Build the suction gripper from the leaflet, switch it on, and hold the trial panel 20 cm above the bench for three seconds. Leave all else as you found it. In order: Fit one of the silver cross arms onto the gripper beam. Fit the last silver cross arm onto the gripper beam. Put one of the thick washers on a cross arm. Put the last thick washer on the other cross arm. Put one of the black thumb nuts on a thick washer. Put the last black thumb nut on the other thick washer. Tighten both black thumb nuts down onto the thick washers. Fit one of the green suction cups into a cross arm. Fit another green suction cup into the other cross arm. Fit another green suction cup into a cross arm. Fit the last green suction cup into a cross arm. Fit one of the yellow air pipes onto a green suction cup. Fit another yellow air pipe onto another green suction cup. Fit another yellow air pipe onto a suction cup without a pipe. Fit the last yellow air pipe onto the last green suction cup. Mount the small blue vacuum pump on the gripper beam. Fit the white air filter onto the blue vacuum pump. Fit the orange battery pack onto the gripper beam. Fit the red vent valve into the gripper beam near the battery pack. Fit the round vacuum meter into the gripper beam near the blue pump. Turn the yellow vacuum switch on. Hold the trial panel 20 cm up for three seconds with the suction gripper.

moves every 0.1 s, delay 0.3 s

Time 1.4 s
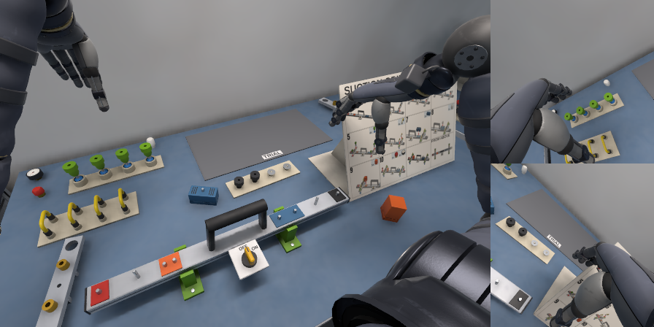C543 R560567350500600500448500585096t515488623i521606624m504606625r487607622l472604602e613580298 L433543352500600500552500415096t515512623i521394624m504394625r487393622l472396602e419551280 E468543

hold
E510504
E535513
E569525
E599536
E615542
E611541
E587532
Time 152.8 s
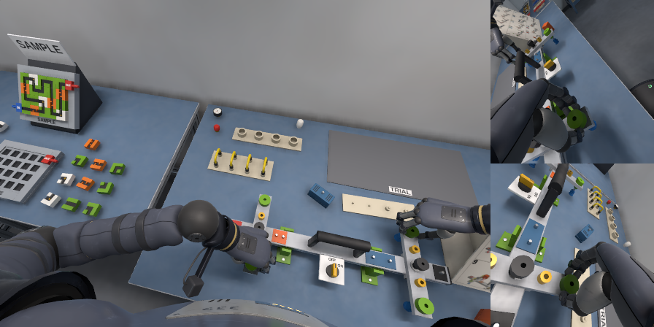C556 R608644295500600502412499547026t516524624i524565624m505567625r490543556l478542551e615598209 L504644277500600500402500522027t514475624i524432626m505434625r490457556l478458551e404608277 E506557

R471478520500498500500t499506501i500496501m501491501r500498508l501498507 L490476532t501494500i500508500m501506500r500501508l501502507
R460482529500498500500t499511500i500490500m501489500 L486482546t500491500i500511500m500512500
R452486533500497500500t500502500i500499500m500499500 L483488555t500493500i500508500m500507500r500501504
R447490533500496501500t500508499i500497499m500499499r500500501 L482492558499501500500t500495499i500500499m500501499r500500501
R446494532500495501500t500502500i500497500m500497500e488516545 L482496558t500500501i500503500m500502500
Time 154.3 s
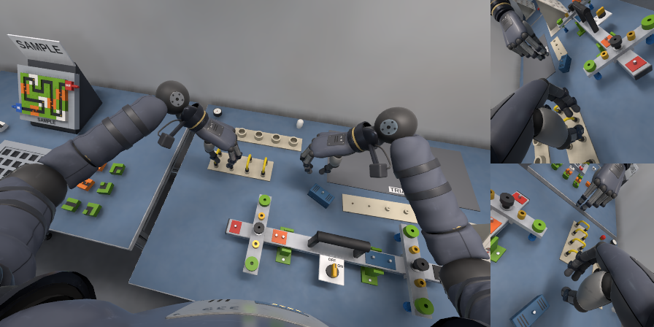C556 R547630336500600500405500531014t515534623i523562625m506563625r490540565l479539559e598608263 L485632346500600499403501523020t515470624i524436625m506436625r490459566l479461559e405590301 E506557

R458523527501498501500 L494523515501500501500
R470525519 L498517504
R484523509501499500500
R495517502
R500509500
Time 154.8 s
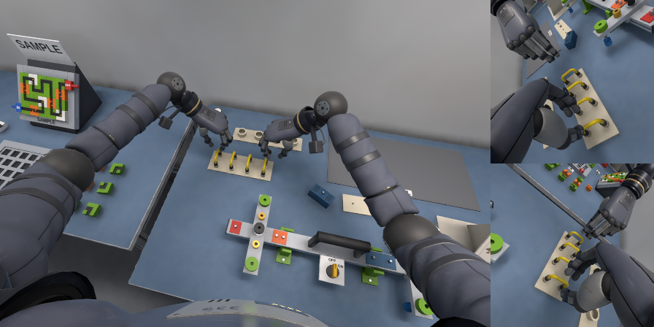C557 R521638353500600499403500524020t515530624i523565625m506564626r490540566l479539560e578606281 L478643365501600499403501523020t515471624i524436625m506435625r490459566l479461559e416589307 E506557

hold
hold
hold
R500506500 L499506499
R500511501 L499511499
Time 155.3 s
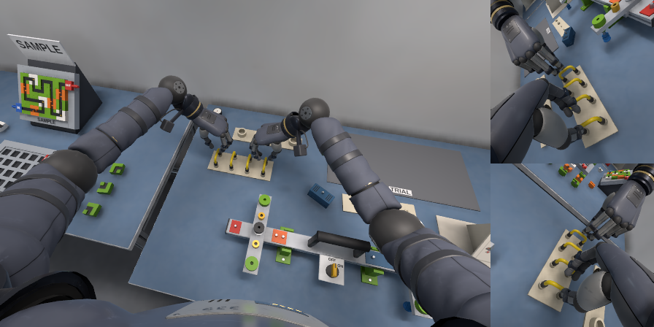C556 R517645356500600500403500523020t515530624i523565625m506564625r490540566l479539560e573607283 L478645366500600500403500523020t515471624i524436625m506435625r490459566l479461559e417590308 E506557

R499514501 L499513498
R499512501 L499511498
L500507498
hold
R500500499
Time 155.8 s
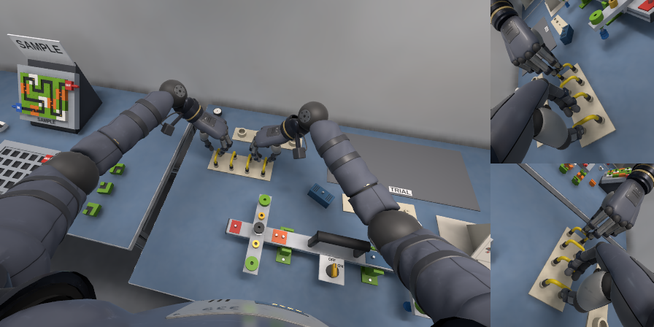C556 R517649356500600500403500523020t515530624i523565625m506564625r490540566l479539560e573607282 L478649365500600500403500523020t515471624i524436625m506435625r490459566l479461559e417591307 E506557

hold
hold
hold
hold
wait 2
R501501500 L501502501
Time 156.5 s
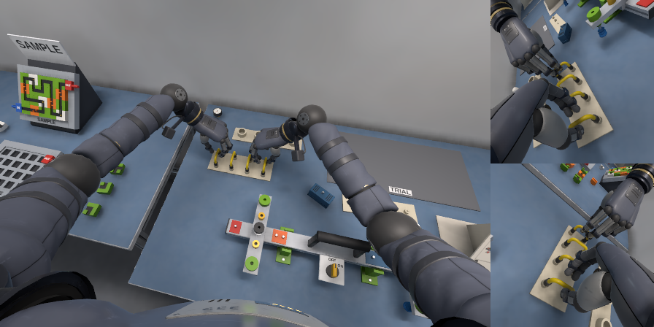C556 R517651356500600500403500523020t515530624i523565625m506564625r490540566l479539560e573608282 L478651365500600500403500523020t515471624i524436625m506435625r490459566l479461559e418591306 E506557

R501503500500501500500 L501504502
R501505500 L500505501
R501505500 L499505500
R500503500 L499504500
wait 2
Rt500504500i500497500m500495500 Lt500496500i500504500m500504500
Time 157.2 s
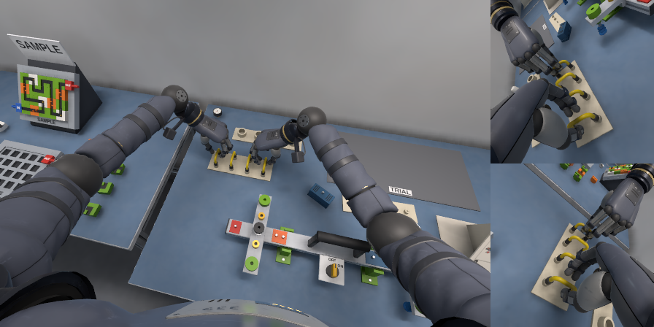C556 R517653356500600500403500524020t515530624i523565625m506564625r490540566l479539560e572608281 L478652365500600500403500523020t515471624i524436625m506435625r490459566l479461559e419592307 E506557

Rt500505500i500496500
Rt500505500m500494500 Lt500496500i500505500m500505500
Rt500504500i500496500m500494500 Lt500496500i500505500m500505500
Rt500504500i500496500m500494500 Lt500496500i500505500m500505500
Rt500504500i500496500m500494499 Lt500496500i500505500m500505500
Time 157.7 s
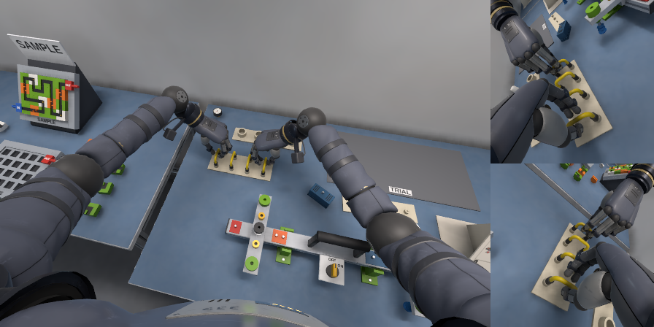C556 R517653356500600500403500524012t515533624i523562625m506560626r490540566l479539560e572608281 L478653365500600500403500523014t515468624i524440625m506439625r490459566l479461559e419592307 E506557

Rt500499500i500496500m500499499 Lt500498500i500505500m500505500
Ri500496500m500500499 Lt500497499i499502499m500501499
Rt500500499i500495500 Lt501491497i499503498m500502498r500500498l500500499
Rt500504499i500500499m500499500 Lt501485495i499505498m499504497r500500497l501500497
Rt500510498i499499499m499496499r500500499l500500499 Li499506498m499506497r500500497
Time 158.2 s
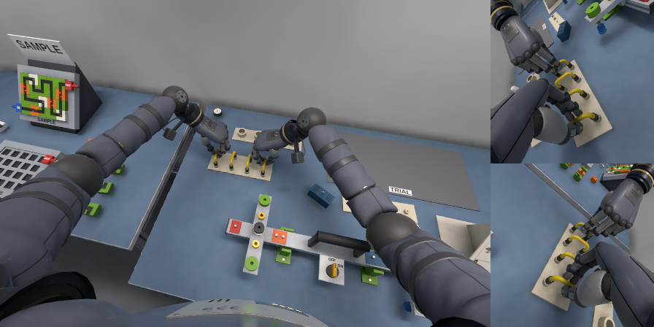C556 R517653356500600500403500524006t515534625i524556625m507555626r490540566l479539560e572608281 L478653366500600500403500523005t515465625i524445626m506445626r490459566l479461559e419592307 E506557

Rt501515496i499497498m499494497r500500497l500500497 Lt501486495i498507497m500507497r500500497l501499497
Rt501516495i499493498m499492496l501500497 Lm500507497r500500497
Rt501514495r500500497 Ll500500498
Ri498492497r500500497l501501498 Lr500500497l500500498
Rt501514495l500500498
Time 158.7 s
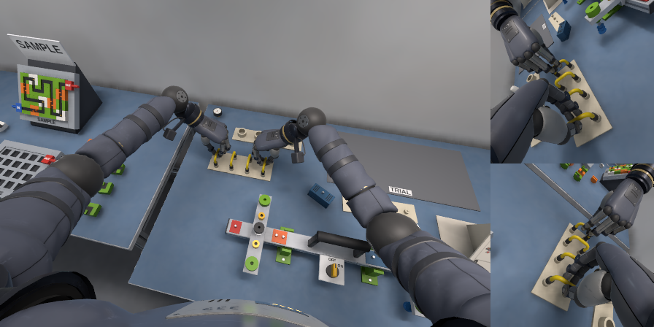C556 R517653356500600500403500524004t515537625i524556625m506555626r490540564l479539558e572608281 L478653365500600500403500523004t515463624i524445625m506444625r490459562l479460556e419592307 E506557

Rr500500497l500500498 Lr500499497l500499498
R500499500r500500497l500500498 L500499500
R500493500 L501493500
R501486500r500501498l500501498 L501485500r500499499l500499499
R505480498 L501478495
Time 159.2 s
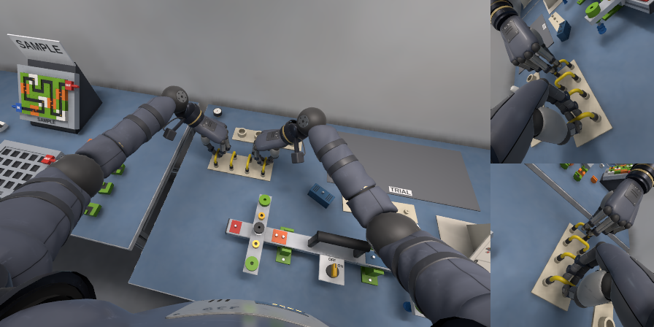C556 R517653356500600500403500524003t515537624i523555625m506555625r490540560l479539554e572608281 L478653365500600500403500523004t515463624i523445625m506444625r490459558l479459553e419592307 E506557

R511476494 L502475488
R523473485r499501499l500501499e530495493 L507471474r499499499l500500499
R534473474e541496484 L513468461
R541475467 L518470451
R543476465499499501500r500501499 L521474447
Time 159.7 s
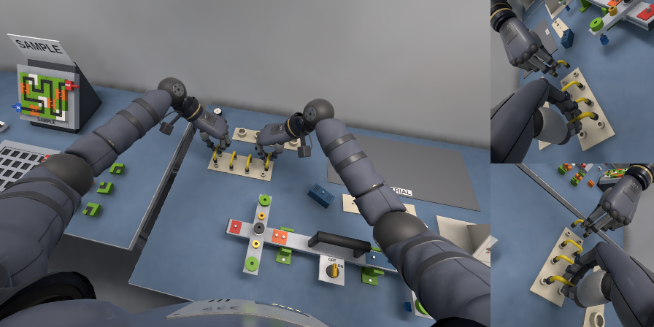C557 R520643354500600500403500524003t515537624i523555625m506555625r490541558l479541552e576607281 L479643362500600500403500523004t515463624i523445625m506444625r490458557l478458551e415590306 E506557

R545481465 L520478445
R546486466 L519482444
R548487465 L519485443
R551486464 L521485443e495503493
R551487464 L521486441
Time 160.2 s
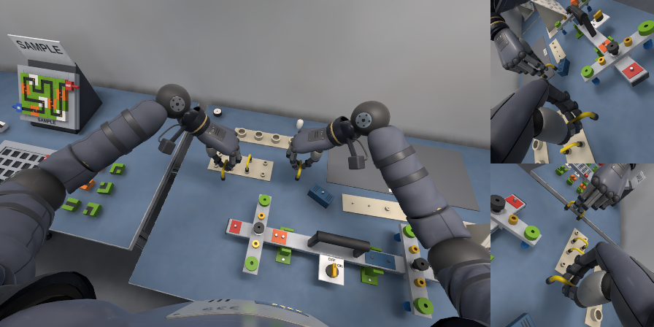C556 R542632337499600500403499524003t515537624i523555625m506555625r490542556l478541551e597606268 L488629335500600501403500523003t515463624i523445625m506444625r489457556l478458551e404591298 E506557

R549490465 L521489440
R549491465499499500500 L520493442
R550491465e527476455 L520497445
R550492465e523474454 L519505449
R550495464e518474454 L517513457
